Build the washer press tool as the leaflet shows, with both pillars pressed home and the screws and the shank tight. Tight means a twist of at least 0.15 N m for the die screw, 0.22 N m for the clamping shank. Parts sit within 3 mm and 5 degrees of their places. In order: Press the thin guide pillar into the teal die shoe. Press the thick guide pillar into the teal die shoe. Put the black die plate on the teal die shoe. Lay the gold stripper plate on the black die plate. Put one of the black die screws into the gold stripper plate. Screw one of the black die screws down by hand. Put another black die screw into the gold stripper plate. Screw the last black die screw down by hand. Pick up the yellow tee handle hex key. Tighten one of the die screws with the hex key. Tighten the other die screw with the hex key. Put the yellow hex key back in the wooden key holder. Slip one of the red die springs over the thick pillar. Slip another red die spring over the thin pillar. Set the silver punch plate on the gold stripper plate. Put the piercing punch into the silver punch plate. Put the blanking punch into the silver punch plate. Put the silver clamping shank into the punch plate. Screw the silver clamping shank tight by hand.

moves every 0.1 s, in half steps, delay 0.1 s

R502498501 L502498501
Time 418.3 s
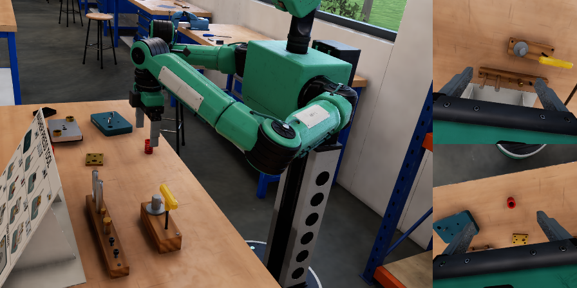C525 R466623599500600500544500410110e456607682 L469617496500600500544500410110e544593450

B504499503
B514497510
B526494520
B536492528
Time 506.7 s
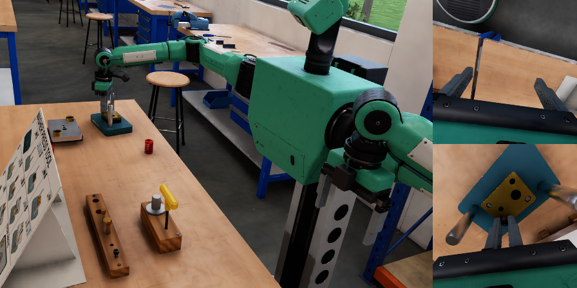C525 R407664644500600498497498400012e495596669 L573609406500600500550500413110e654592386

R504506506504606500500
R504506506500608500500
R504506506500610500500
R506506504500610500500
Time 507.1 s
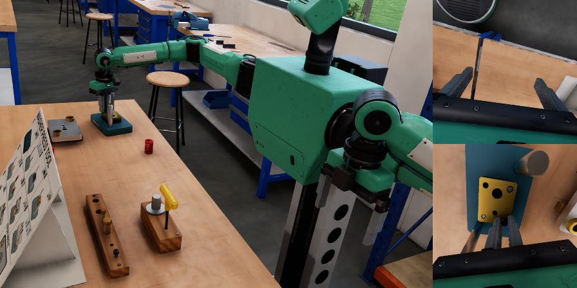C525 R407664644499600500419499441012e496596670 L573609406500600500550500413110e654592386

R506506504500608500500
R504506504500608498500
R506506504500610498500
R506506504500610500500
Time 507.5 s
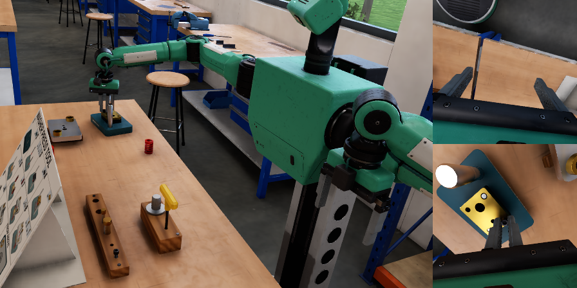C525 R407664644500600500402500518012e496596670 L573609406500600500550500413110e654592386

R506506504500610500500
R504504502500610498500
R504504502500610498500
R504504502500610500500
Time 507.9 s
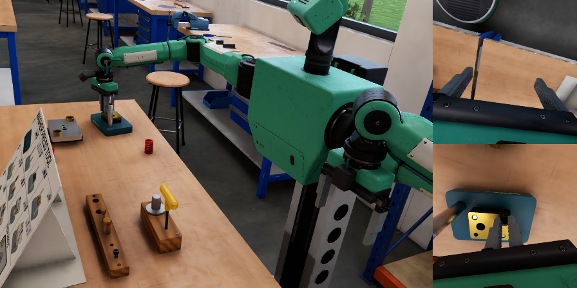C525 R407664644500600500438500579012e496596670 L573609406500600500550500413110e654592386

R504504502500610500500e500506500
R504504502500610498500e498506498
R502504502500610498500e496502498
R502504502500608500500e496498498
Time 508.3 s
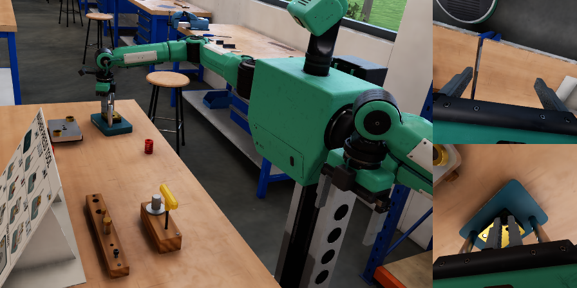C525 R407664644500600500526500596012e496596670 L572609406500600500550500413110e654593386

R502504502500610500500e496500498
R502504502500610500500e496502498
R500504502500610498500e496500498
R500504502500610498500e496500498
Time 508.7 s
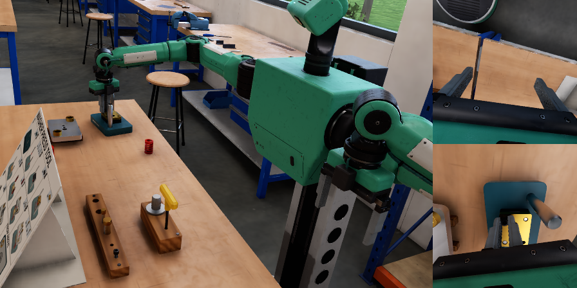C525 R407664643500600500589500546012e495596670 L573609406500600500550500413110e654593386

R502504502500610500500e498500498
R502502502500608500500e498500500
R502502502500608500500e498500498
R502504502500610500500e498502498
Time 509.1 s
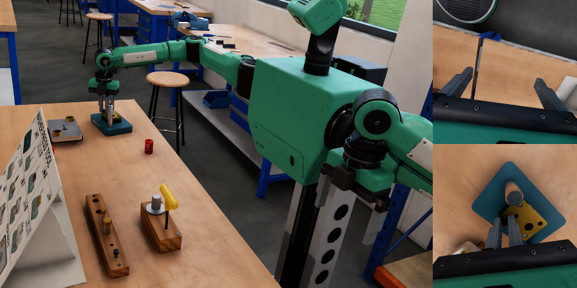C525 R407664643500600500597500476012e496596670 L572609406500600500550500413110e654593386

R502504502500610500500
R502504504500602500500
R502504502500564500500
R502504502
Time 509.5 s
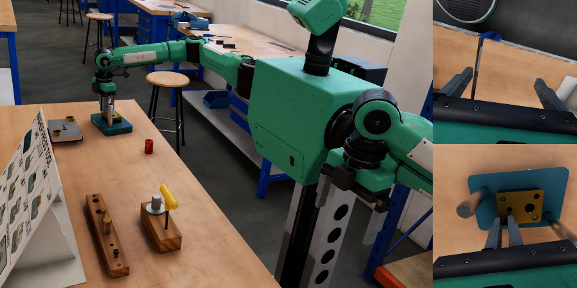C525 R407664644499600500552500415012e495596670 L573609406500600500550500413110e654593386

hold
hold
R502504502500502498514
R502504502500502498510
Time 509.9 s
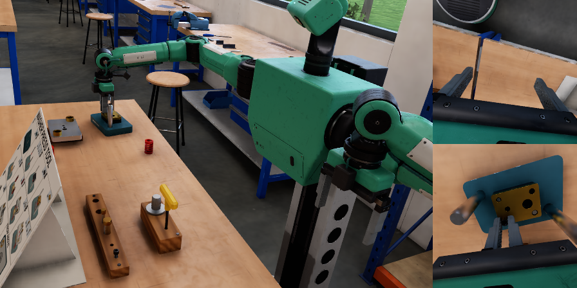C525 R407664644500600500551500414012e495596669 L573609406500600500550500413110e654593386

R502502502500500500500
R502496500
R502496500500476502500
R502496498500436500500
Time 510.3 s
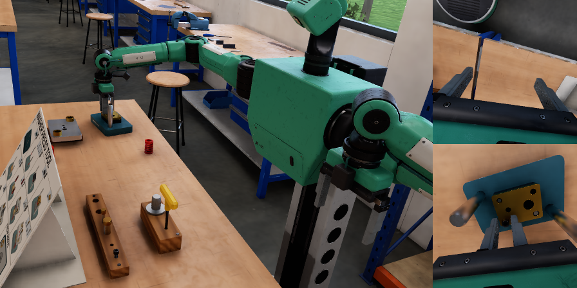C525 R406665644500600500557500418022e495596669 L572609406500600500550500413110e654593386

R502498500500408500500
R500498500500398500500
R502496500500398500500
R502496498500398500500
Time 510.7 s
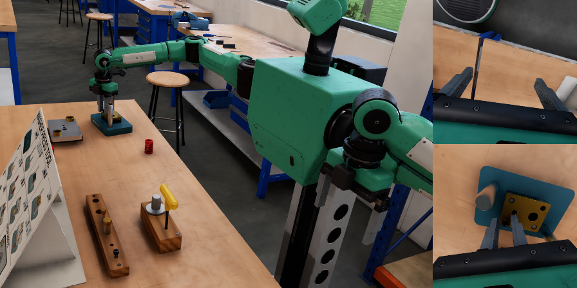C525 R406665644500600500595500468022e495596669 L572609406500600500550500413110e654593386

R502496500500400500500
R504496502500398500500
R504496502500398500500
R504498500500398500500
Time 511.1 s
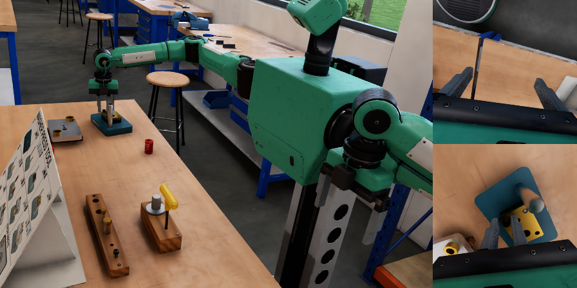C525 R406664644501600500585499552022e495596669 L572609406500600500550500413110e654593386

R504498498500398500500
R504496498500398500500
R502496500498398500500
R502498502498398500500
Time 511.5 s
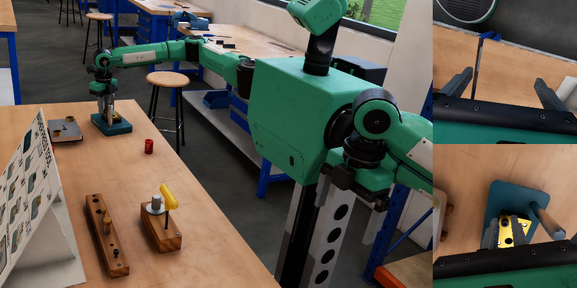C525 R407664644501600500533499594022e495596669 L572609406500600500550500413110e654593386

R500498502500398502500
R500498500500398502500
R502498500500398500500
R502498500500398500500
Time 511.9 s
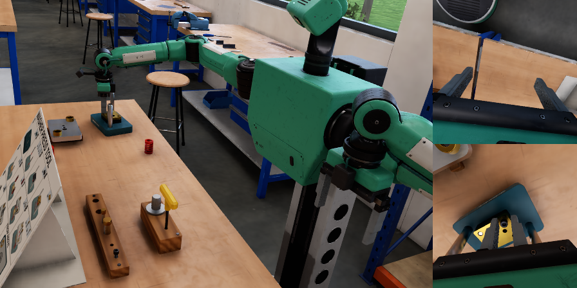C525 R407664644500600500449500586022e495596669 L572609406500600500550500413110e654593386

R502496500500398500500
R504496500500398500500
R504496500500398500500
R502496498500400500500
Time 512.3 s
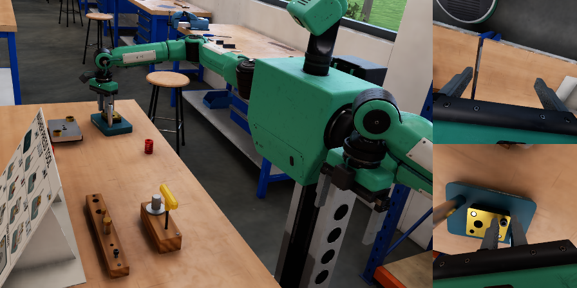C525 R407664644500600501406500534022e495595669 L572609406500600500550500413110e654593386

R500496498500398500500
R502498500500398500500e498508500 Le500500500
R502498500500398500500
R502496500498390500500
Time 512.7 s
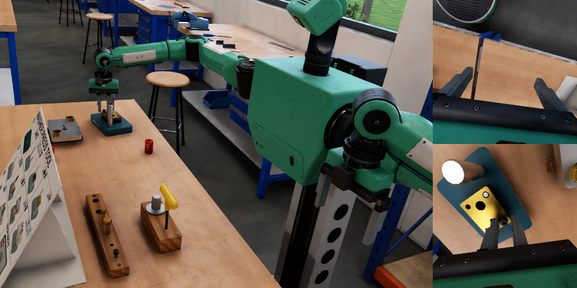C525 R407664644500600500408500462022e495596669 L572609406500600500550500413110e654593386

R504498500500394500500
R502498500500398500500
R502498500500400500500
R502498502500398500500
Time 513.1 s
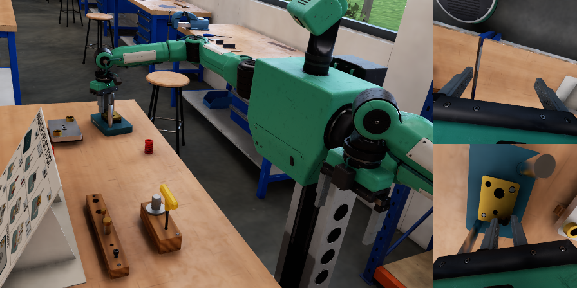C525 R407664644500600500474500404022e495596669 L572609406500600500550500413110e654593386

R502496502500420500478
R502496500500462500500
hold
hold
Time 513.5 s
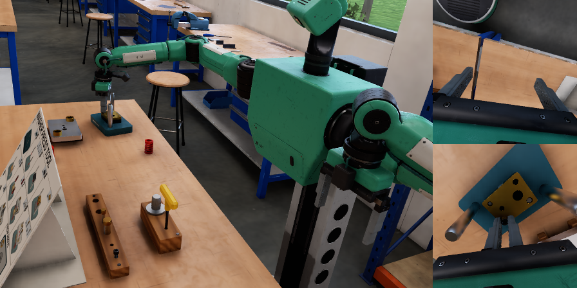C525 R407664644500600500510500401012e495596669 L572609406500600500550500413110e654593386

hold
hold
R502498502502544500500
R504498502502588500500
R502498500500602500500
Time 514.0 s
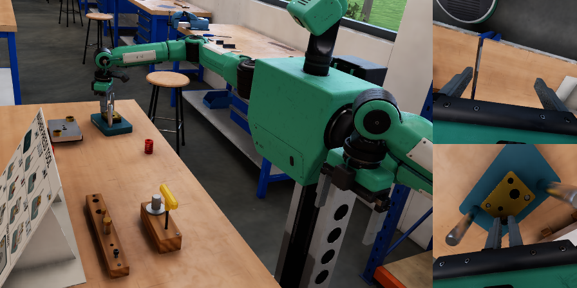C525 R407664644500600500478500402012e495596669 L572609406500600500550500413110e654593386

R502496500500604500500
R502496500500602500500
R502498500500602500500
R502498500500602500500
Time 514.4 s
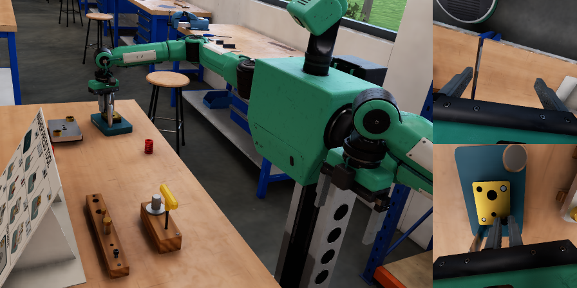C525 R407664644500600500415500447012e495596669 L572609406500600500550500413110e654593386

R502496500500602500500
R502496498500602500500
R502496498502602500500
R500496498502602500500
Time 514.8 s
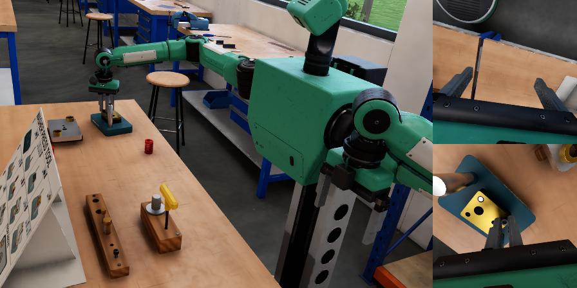C525 R407664644501600501405501531012e495595669 L572609406500600500550500413110e654593386

R500498498500602502500
R500498498500602502500
R500498500500600502500
R498498500500602502500
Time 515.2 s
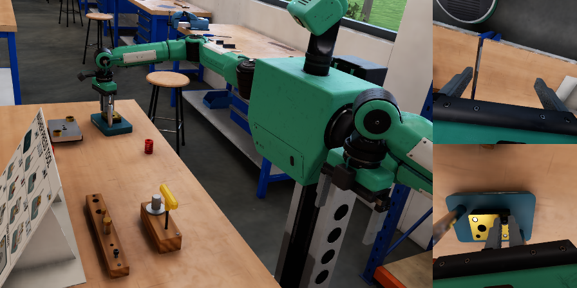C525 R407664644501600500446500584012e495595669 L572609406500600500550500413110e654593386

R498498502500602502500
R496498502502602502500e498506498
R496498504502602502500e498506498
R496498504500602502500e500506500 Le498500500
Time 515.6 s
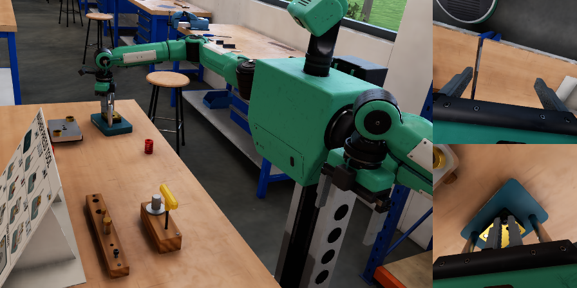C525 R407664644501600500520500598012e495596669 L573609406500600500550500413110e654594386

R496498504500602502500
R496500504502602502500
R498500504502602502500
R498500504502604502500
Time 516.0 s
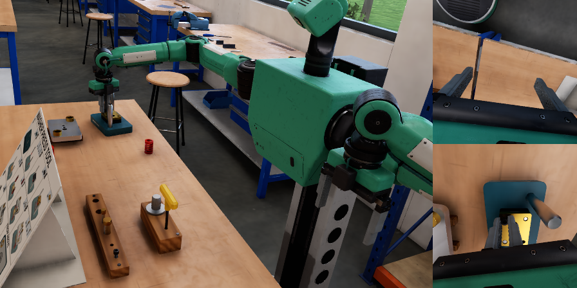C525 R407664643500600499588500547012e495596669 L573609406500600500550500413110e654593386

R498500504502602500500
R500500504502602500500
R500500504502602500500
R502500504500600500500
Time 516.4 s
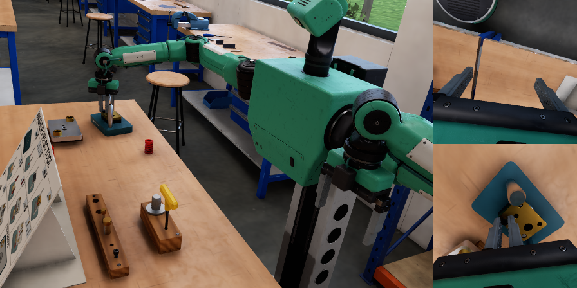C525 R407664643500600500598499481012e495596669 L572609406500600500550500413110e654593386

R502500504500602500500
R502500504502602500500
R502500504502596500500
R504500502500558500500
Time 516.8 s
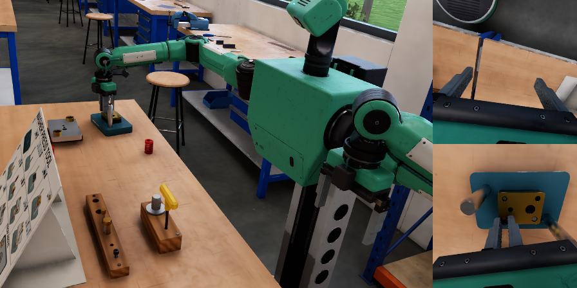C525 R407664644500600500558500418012e495596669 L572609406500600500550500413110e654593386

R504500502500520500500
hold
hold
R504500502500500500514
R504500502500500500510
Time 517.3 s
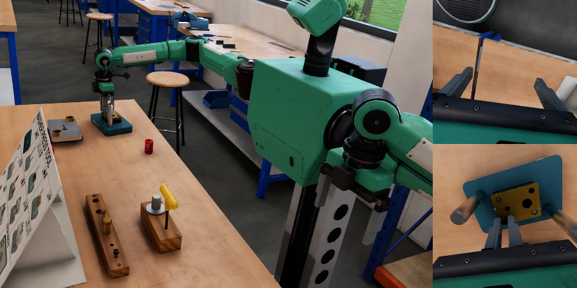C525 R407664644500600499550500413018e496596670 L572609406500600500550500413110e654593386

hold
hold
R502498500502476500500
R502498500502434500500
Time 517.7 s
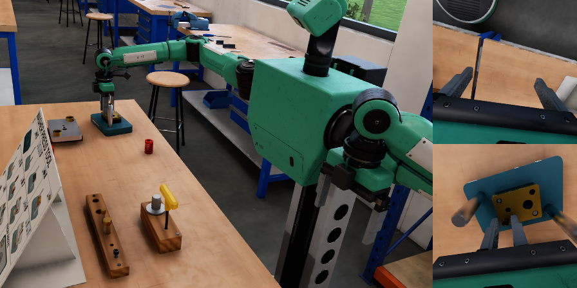C525 R407664644500600500552500415022e496596670 L572609406500600500550500413110e654593386

R502498500500406500500
R502496500500398500500
R502496500500398500500
R502496500500400500500
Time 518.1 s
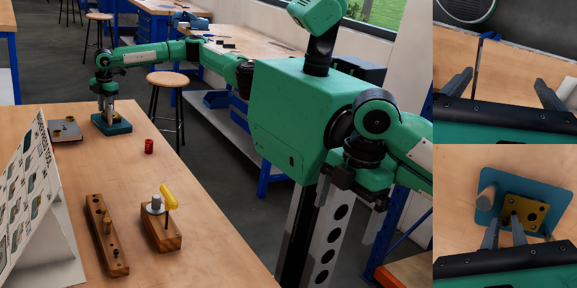C525 R407664644500600500595500468022e495596669 L572609406500600500550500413110e654593386

R502498502500398500500
R502498502500398500500
R502498500500398500500
R502498500500398500500
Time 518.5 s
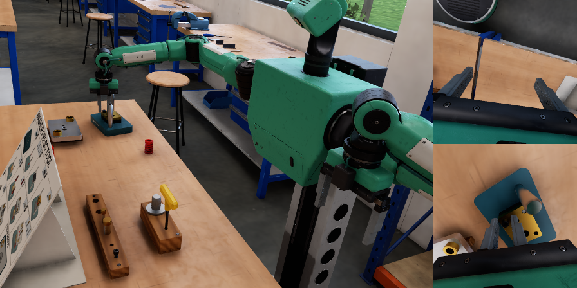C525 R407664644500600500590500544022e495595669 L572609406500600500550500413110e654593386

R502498500500398500500
R502498500500398500500
R502496498500398502500
R502498498500398502500
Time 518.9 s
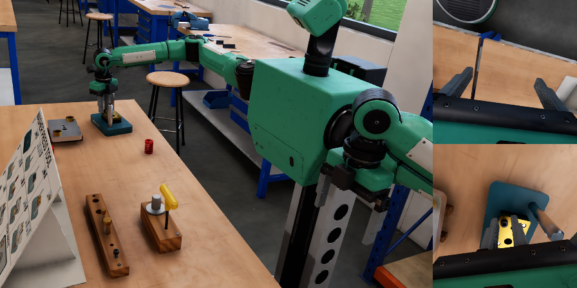C525 R407664644500600500524500597022e495595669 L572609406500600500550500413110e654593386

R502498500500400500500
R502498500500398500500
R502498500500398500500
R502496500500400500500
